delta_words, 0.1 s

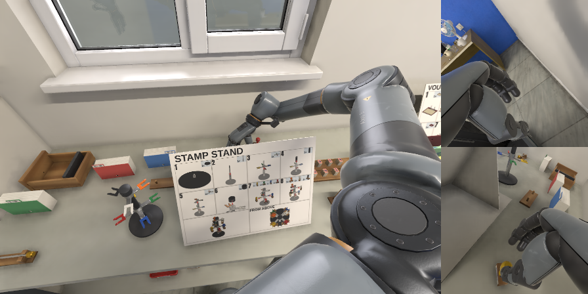R 79 552 488, 7 96 -27, -97 0 -24, 36, tips 17 21 123, 26 73 125, 6 73 125, -13 40 67. L -549 363 -16, 0 100 0, -8 0 100, 42, tips 16 -18 123, 26 -76 124, 6 -76 124, -13 -40 67. Base. Camera 626, 0 72 70, 100 0 0

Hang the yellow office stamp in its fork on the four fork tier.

R right 6 down 3 away 3 tipaway 0 open 1t500500500i500500500m500501500r500500500 L right 0 close 1t500500500i500499500m500500500r500500500 B500500500
